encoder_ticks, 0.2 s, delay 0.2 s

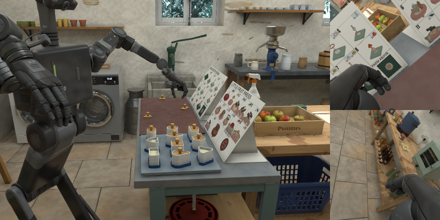R joints 138 85 -107 123 -93 84 -141, 369 -360 363, 0 0 -100, 100 0 0, 96, tips 15 -12 123, 21 106 124, 4 106 125, -13 107 122, -28 104 102. L joints 49 115 -84 91 115 -21 -9, 244 697 133, 1 -1 -100, -91 -42 0, 33, tips 14 -23 124, 24 -70 126, 6 -71 125, -10 -41 66, -22 -39 59. Torso joints 381. Base. Camera 902 -796 587, -43 85 -32, 89 45 0
3617,3010,825,3450,992,3002,440,96,15,-12,123,21,106,124,4,106,125,-13,107,122,-28,104,102,2603,3353,1088,3083,3355,1806,1950,33,14,-23,124,24,-70,126,6,-71,125,-10,-41,66,-22,-39,59,381,0,0,2048

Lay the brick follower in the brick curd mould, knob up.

3617,3010,825,3450,992,3002,440,96,15,-12,123,21,106,124,4,106,125,-13,107,122,-28,104,102,2568,3254,1098,2846,3365,1776,2045,33,15,-23,124,24,-70,125,6,-71,125,-10,-41,66,-21,-39,59,381,0,0,2048
